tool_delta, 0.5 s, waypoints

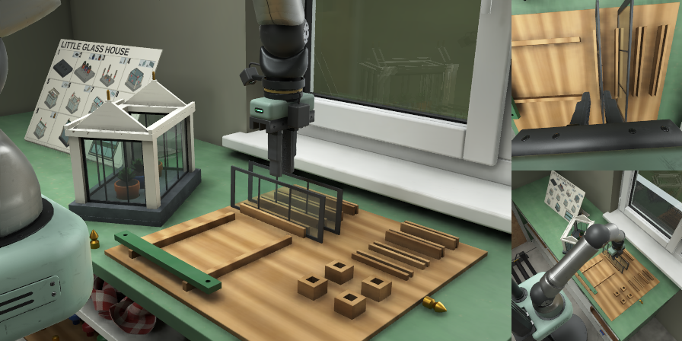R 43 306 925, -1 100 0, 70 1 71, 20. Camera 1209, 0 32 95, 100 0 0

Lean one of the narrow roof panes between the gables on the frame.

R489507508499500500500
